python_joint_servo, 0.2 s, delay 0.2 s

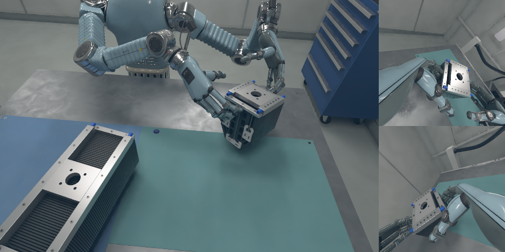R joints 94 5 -44 76 52 -57 99, 544 372 192, -43 80 -43, 90 34 -27, 108, tips 16 23 126, 25 156 127, 6 155 127, -11 156 122, -28 156 103. L joints 4 58 63 119 77 -92 96, 454 464 201, 57 -76 -30, -60 -64 48, 108, tips 16 -23 126, 25 -155 127, 6 -155 127, -11 -156 122, -28 -156 103. Torso joints 255. Camera 1103 283 622, -69 -3 -72, -8 100 3
right.servo_j([1.633, 0.093, -0.774, 1.322, 0.901, -0.992, 1.720])
right.gripper.move(0.108)
right.move_thumb(0.016, 0.023, 0.126)
right.move_index(0.025, 0.156, 0.127)
right.move_middle(0.006, 0.155, 0.127)
right.move_ring(-0.011, 0.156, 0.122)
right.move_little(-0.028, 0.156, 0.103)
left.servo_j([0.076, 1.018, 1.101, 2.070, 1.346, -1.604, 1.670])
left.gripper.move(0.108)
left.move_thumb(0.016, -0.023, 0.126)
left.move_index(0.025, -0.155, 0.127)
left.move_middle(0.006, -0.155, 0.127)
left.move_ring(-0.011, -0.156, 0.122)
left.move_little(-0.028, -0.156, 0.103)
torso.move(0.255)

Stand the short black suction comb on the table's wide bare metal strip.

right.servo_j([1.642, 0.074, -0.818, 1.484, 1.004, -0.995, 1.813])
right.gripper.move(0.100)
right.move_index(0.029, 0.133, 0.134)
left.servo_j([-0.079, 0.948, 1.387, 1.984, 1.602, -1.692, 1.399])
left.gripper.move(0.101)
left.move_index(0.031, -0.142, 0.132)
left.move_middle(0.007, -0.155, 0.127)
